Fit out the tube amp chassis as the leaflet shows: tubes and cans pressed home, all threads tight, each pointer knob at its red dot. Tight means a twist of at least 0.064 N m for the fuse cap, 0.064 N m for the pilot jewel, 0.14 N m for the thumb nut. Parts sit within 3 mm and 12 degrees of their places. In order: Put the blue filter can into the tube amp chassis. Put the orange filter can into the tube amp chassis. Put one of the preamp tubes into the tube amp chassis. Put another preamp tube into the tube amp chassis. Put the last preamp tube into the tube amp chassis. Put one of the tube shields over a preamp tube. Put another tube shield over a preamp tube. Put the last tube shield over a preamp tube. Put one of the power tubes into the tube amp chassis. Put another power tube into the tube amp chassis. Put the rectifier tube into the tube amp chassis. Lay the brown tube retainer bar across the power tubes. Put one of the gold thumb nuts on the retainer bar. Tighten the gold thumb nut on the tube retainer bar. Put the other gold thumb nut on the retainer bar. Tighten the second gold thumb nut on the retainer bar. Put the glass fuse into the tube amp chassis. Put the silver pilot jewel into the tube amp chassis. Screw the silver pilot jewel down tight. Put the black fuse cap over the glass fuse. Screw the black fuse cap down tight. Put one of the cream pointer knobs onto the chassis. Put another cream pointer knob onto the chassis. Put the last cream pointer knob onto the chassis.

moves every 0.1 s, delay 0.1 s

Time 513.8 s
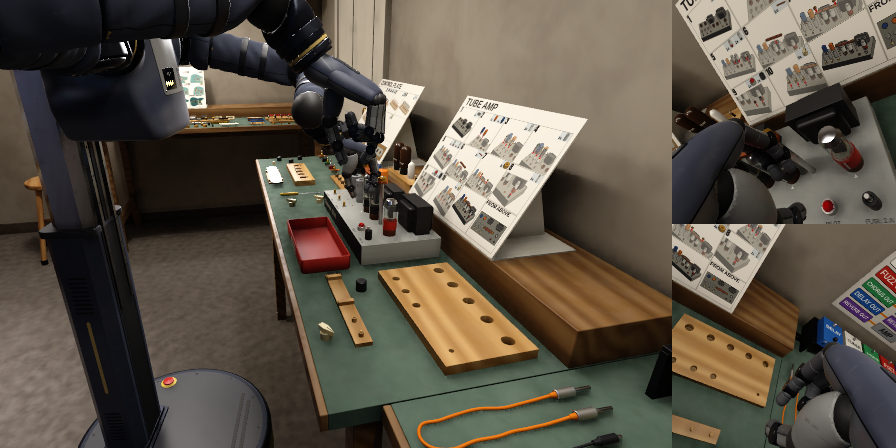C523 R505535397500600500600500506006t515532624i515562625m506543574r490540566l479539560e425493337 L513572481508599506419510443029t515475624i524431626m506431625r490460566l478461559e479513543

L517477511497469503500e506468483
L518488512497467503500t500501500i500499500e504471483
L518495513497466502500e503477481
L517498512497467501500e502483482
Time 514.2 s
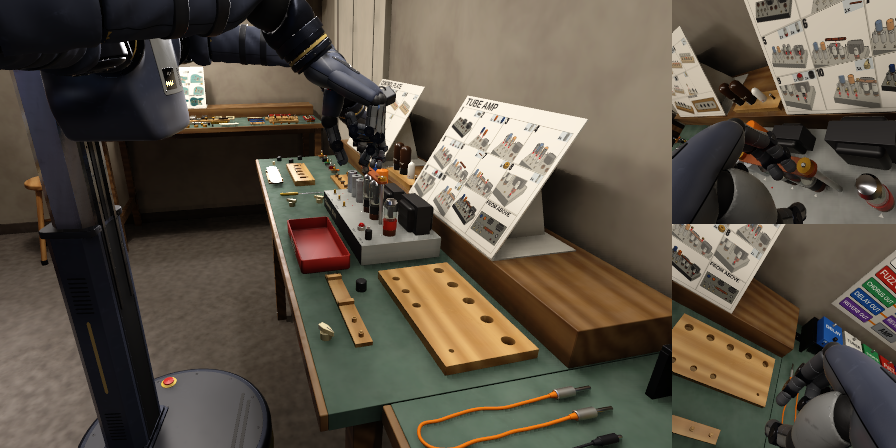C523 R505535397500600500600500506006t515532624i515562625m506543574r490540566l479539560e425493337 L520561486502600504449505414030t515476624i524431626m506431625r490460566l478461559e481499537

L513506509497476500500e501494486
L508513506498485500500
L503511503
L501503502500498500500
